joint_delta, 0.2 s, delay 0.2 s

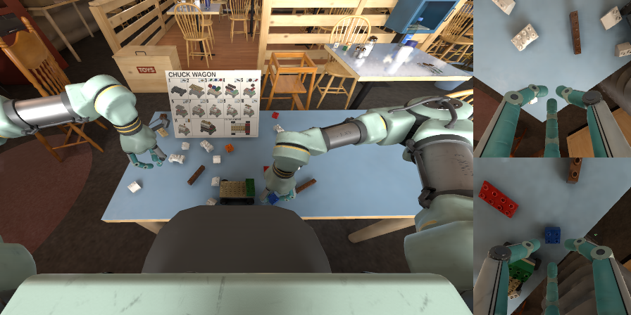R joints 90 35 -105 134 -130 95 66, 339 -126 784, 0 0 -100, -99 -10 0, 45, tips 0 -31 147, 27 16 147, -26 16 147. L joints 98 58 -98 120 -120 105 -74, 420 280 861, 0 0 -100, -23 -97 0, 16, tips 0 16 146, 14 -8 146, -13 -8 147. Torso joints 263. Base. Head 0 52. Camera 101 1 1292, 62 0 -79, 0 -100 0

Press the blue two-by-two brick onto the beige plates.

R478497485494473490506501t500500501i500500500m500500500 L500500500500500500500501t500500500i500500500m500500500 B500500500 E501500
